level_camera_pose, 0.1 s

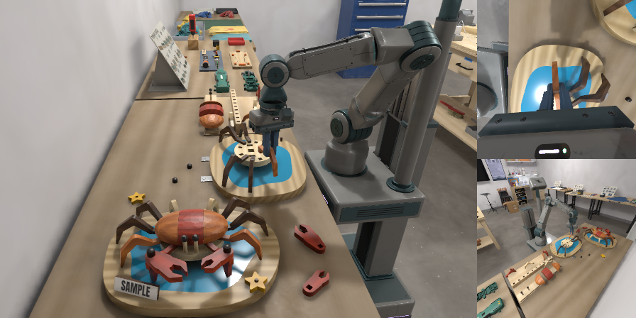R 88 475 862, 0 100 -1, -92 0 -38, 10. Base. Camera 593, 0 50 86, 100 0 0
R522619466500600499408500462010 B500500500

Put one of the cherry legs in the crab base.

R522623465500600500408500462000
